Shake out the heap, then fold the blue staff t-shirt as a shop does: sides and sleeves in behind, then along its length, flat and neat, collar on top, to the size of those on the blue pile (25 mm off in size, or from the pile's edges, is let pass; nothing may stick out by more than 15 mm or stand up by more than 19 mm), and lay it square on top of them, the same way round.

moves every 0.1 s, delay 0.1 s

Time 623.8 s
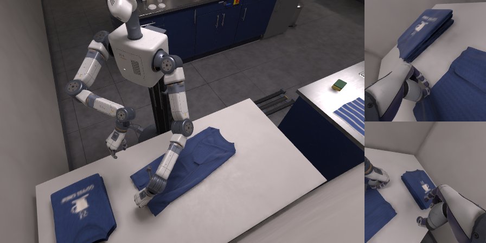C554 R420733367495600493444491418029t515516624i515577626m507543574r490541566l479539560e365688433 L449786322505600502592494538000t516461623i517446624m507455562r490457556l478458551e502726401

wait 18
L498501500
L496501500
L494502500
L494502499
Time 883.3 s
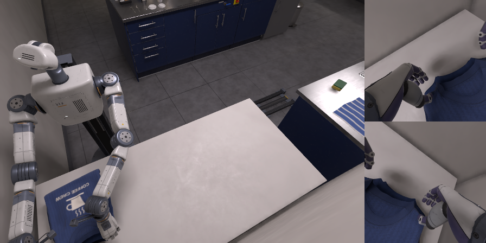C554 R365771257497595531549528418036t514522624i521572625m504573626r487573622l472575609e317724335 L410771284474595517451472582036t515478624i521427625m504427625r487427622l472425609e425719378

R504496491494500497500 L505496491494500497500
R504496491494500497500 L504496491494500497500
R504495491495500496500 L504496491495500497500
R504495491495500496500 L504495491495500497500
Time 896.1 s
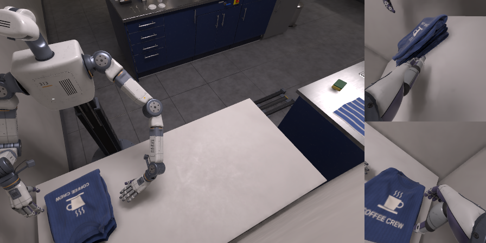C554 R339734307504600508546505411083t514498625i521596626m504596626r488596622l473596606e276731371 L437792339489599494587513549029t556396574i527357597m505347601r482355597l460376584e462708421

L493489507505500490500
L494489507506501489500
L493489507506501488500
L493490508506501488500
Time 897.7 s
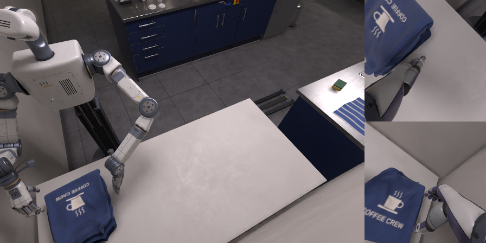C554 R339734307504600508546505411083t514498625i521596626m504596626r488596622l473596606e276730371 L423777350552581527571442539029t556396574i527357597m505347601r482355597l460376584e461688403

L484496501505500491500
L485496501505500491500
L487497501504500492500
L489497501503500494500
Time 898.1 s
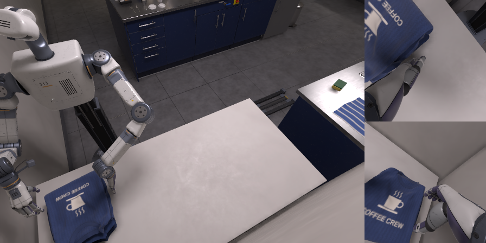C554 R339734307504600508546505411083t514498625i521596626m504596626r488596622l473596606e276730371 L418775351562571533563430534029t556396574i527357597m505347601r482355597l460376584e454688395

L493499500502500496500
hold
L501500500500500500500
hold
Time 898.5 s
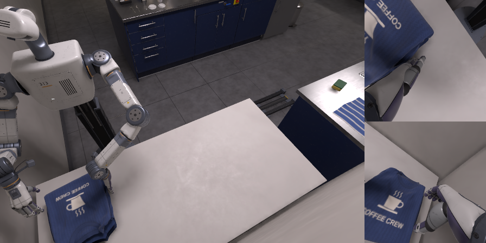C554 R339734307504600508546505411083t514498625i521596626m504596626r488596622l473596606e276730371 L415774351566566535558425532029t556396574i527357597m505347601r482355597l460376584e449688392

hold
L499500500
L497500499
L495500498
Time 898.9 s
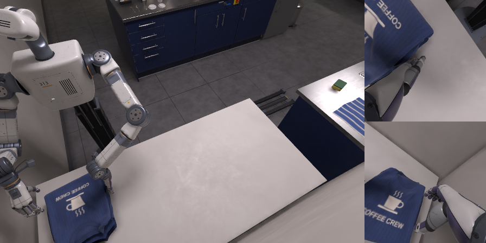C554 R339734307504600508546505411083t514498625i521596626m504596626r488596622l473596606e276730371 L415774351566567535559425532029t556396574i527357597m505347601r482355597l460376584e450688392

L495499498500500501500
L495498498
L495497497
L495497497
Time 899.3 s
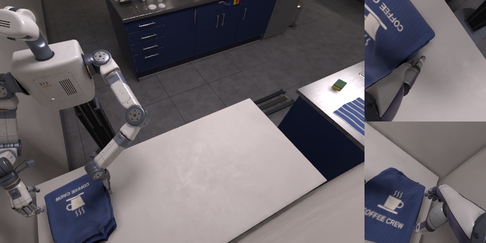C554 R339734307504600508546505411083t514498625i521596626m504596626r488596622l473596606e276730371 L413774350565567535559426532029t556396574i527357597m505347601r482355597l460376584e449688391

L495497497e496497496
L495497498e497496496
L496496498
L496495498
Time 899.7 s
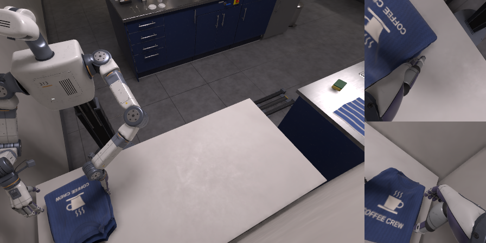C554 R339734307504600508546505411083t514498625i521596626m504596626r488596622l473596606e276730371 L411772349565567535559426532029t556396574i527357597m505347601r482355597l460376584e447687390

L497494498
L496495498
L496495498
L496495499m500499499
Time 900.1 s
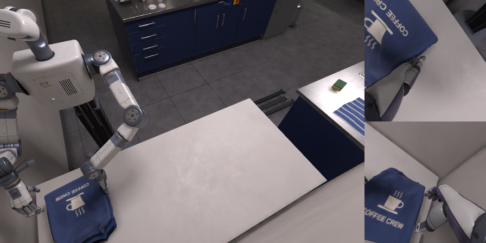C554 R339734307504600508546505411083t514498625i521596626m504596626r488596622l473596606e276731371 L410770349565567535559426532029t556396574i527357597m505348603r482355597l460376584e447686389

L497495499
L498496499m500498499
hold
Lm500498498
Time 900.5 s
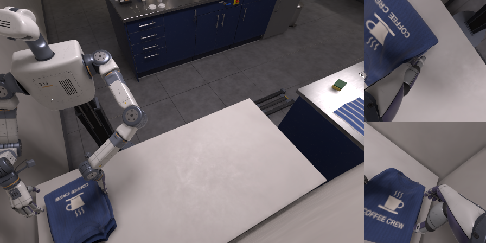C554 R339734307504600508546505411083t514498625i521596626m504596626r488596622l473596606e276731371 L409769348565567535559426532029t556396574i527357597m505348603r482355597l460376584e446686388

Lm500497497
Lm499498497
hold
hold
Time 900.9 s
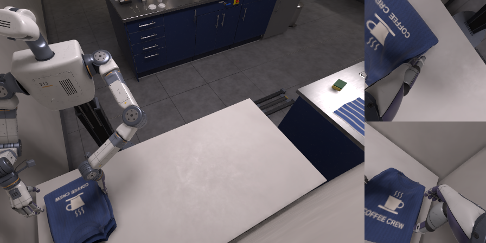C554 R339734307504600508546505411083t514498625i521596626m504596626r488596622l473596606e276731371 L409768348565567535559426532029t556396574i527357597m505348603r482355597l460376584e446686388

hold
L503500501m500497496
L506500502500499500500
L509500504
L510500505m500500501
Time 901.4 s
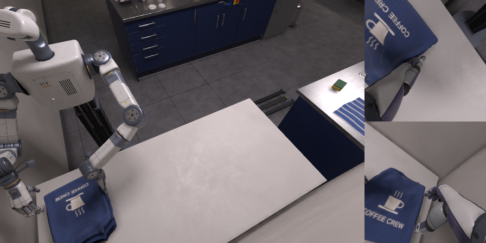C554 R339734307504600508546505411083t514498625i521596626m504596626r488596622l473596606e276731371 L410768349565567535559426532030t556396574i527357597m504345600r482355597l460376584e447685389

L512500506m500502502
L511500505
L510500505m500501501
L508500504
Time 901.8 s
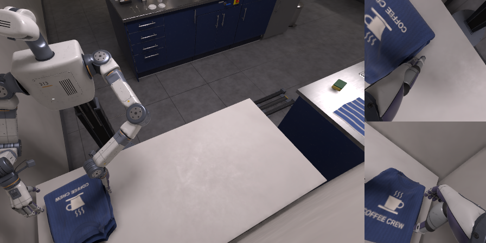C554 R339734307504600508546505411083t514498625i521596626m504596626r488596622l473596606e276731371 L414768351565567535559426532029t556396574i527357597m504347602r482355597l460376584e451685392

hold
hold
hold
L503501500499500503500
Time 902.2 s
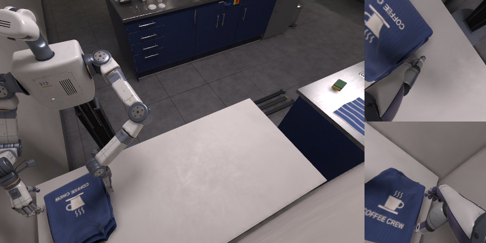C554 R339734307504600508546505411083t514498625i521596626m504596626r488596622l473596606e276731371 L416768352565567535559426532030t556396574i527357597m504346602r482355597l460376584e453685393

L506503501498500505500
L508504501497500507500
L508504502497500507500
L509505501496500508500
